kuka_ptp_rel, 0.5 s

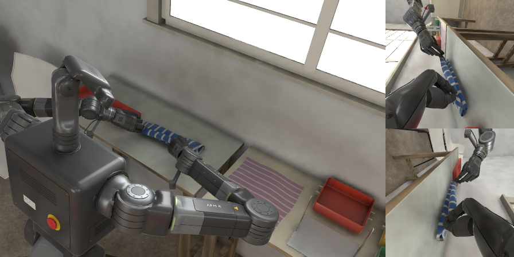R joints 82 53 -91 129 23 -38 0, 495 -74 826, 76 3 -65, 4 100 9, 0, tips 15 42 125, 23 45 124, 7 50 126, -10 43 56, -22 42 50. L joints 48 65 -52 128 54 -32 -43, 494 159 824, 76 -6 -64, 0 99 -10, 0, tips 17 -42 125, 25 -52 126, 6 -47 125, -11 -43 56, -22 -42 50. Torso joints 179. Base. Camera -319 -608 1757, 65 41 -64, 58 -81 7

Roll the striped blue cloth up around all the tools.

R: PTP_REL {A1 -1.21, A2 0.17, A3 -0.65, A4 0.05, A5 0.38, A6 0.15, A7 0.12}
L: PTP_REL {A1 -1.34, A2 0.55, A3 -0.58, A4 0.35, A5 0.30, A6 0.07, A7 0.61}
L: GRIP(0.3)
